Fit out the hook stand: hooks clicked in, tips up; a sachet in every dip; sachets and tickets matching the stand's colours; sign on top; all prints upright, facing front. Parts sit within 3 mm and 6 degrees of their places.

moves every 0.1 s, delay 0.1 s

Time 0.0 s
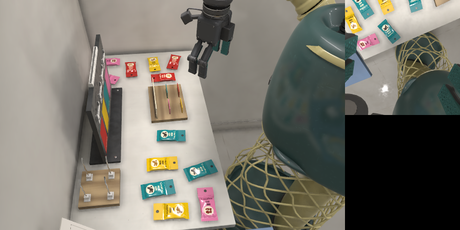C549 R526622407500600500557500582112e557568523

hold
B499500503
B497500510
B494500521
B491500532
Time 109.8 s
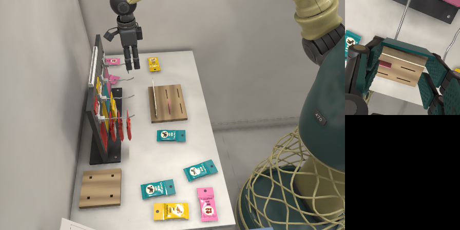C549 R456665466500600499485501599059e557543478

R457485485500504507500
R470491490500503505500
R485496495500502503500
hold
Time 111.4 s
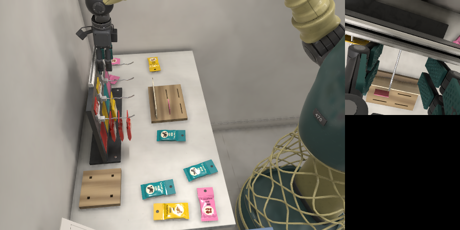C549 R438665461490600500490499599059e549549472

R501512499
R501511500
R500507500
hold
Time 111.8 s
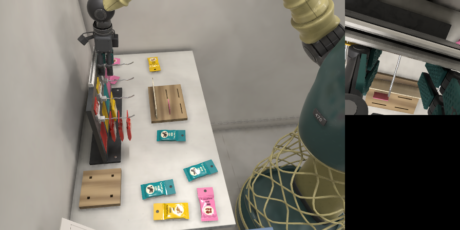C549 R438669461490600499490500599059e547551472

hold
R501500499500500500515
R501500499500500500513
R500500500
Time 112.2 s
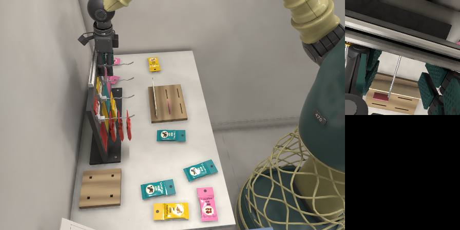C549 R439669461490599499490500600072e547551472

hold
R502500500
R515501501
R529505502
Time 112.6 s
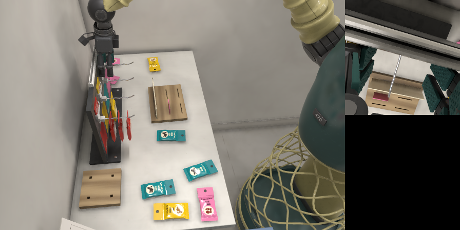C549 R443670461490600499490500599072e549549473

R539518503500500500505
R544533504
R546541504
R547541504500499499497
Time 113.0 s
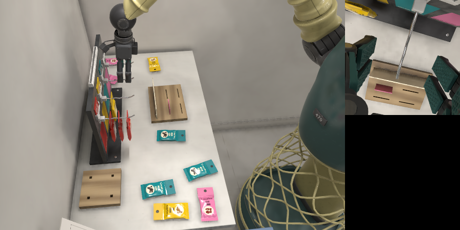C549 R462685463490599499490500599077e554545474

R548539505
R548538505
R549538504500499499500
R549539504500499498500
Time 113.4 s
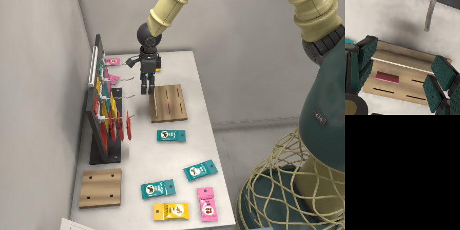C549 R483702465491600499488500599074e555544474

R547537505
R544534505500500498500
R535526503
R524518502500499499500
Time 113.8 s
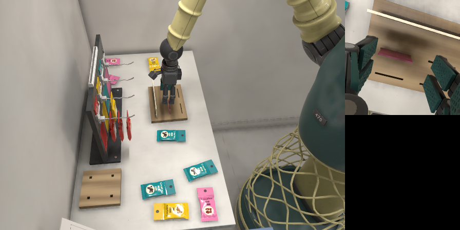C549 R499714467493600499488500599074e551547473

R512508501
hold
hold
hold
R504509496
